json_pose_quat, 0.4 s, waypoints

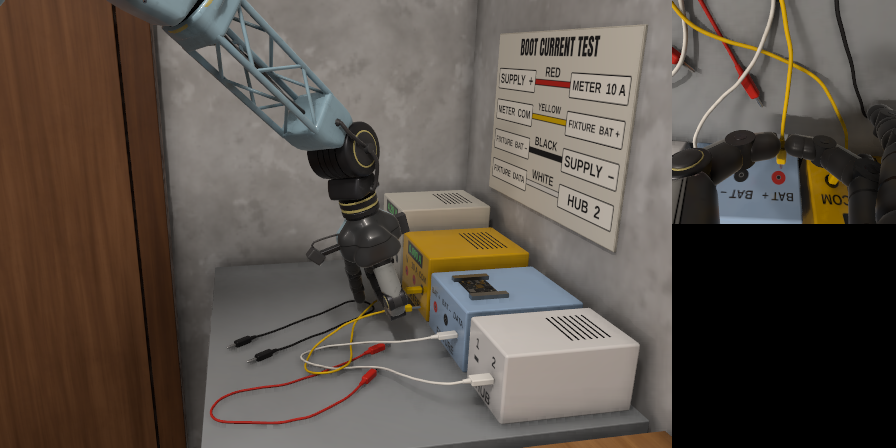R 930 77 853, 28 -9 -96, 32 95 0, 3, tips 0 -16 158, 30 94 177, 0 11 161, -30 94 177. Camera 390 -631 1261, 50 82 -28, 85 -52 0
{"arm": {"position": [0.930, 0.077, 0.853], "rotation": [0.145, 0.159, 0.976, -0.021], "gripper": 0.003, "thumb": [0.000, -0.016, 0.158], "index": [0.030, 0.094, 0.177], "middle": [0.000, 0.011, 0.161], "ring": [-0.030, 0.094, 0.177]}}

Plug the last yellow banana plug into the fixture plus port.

{"arm": {"position": [0.940, 0.072, 0.853], "gripper": 0.000, "thumb": [0.000, -0.011, 0.155], "index": [0.030, 0.093, 0.177], "middle": [0.000, 0.003, 0.156], "ring": [-0.030, 0.095, 0.176]}}
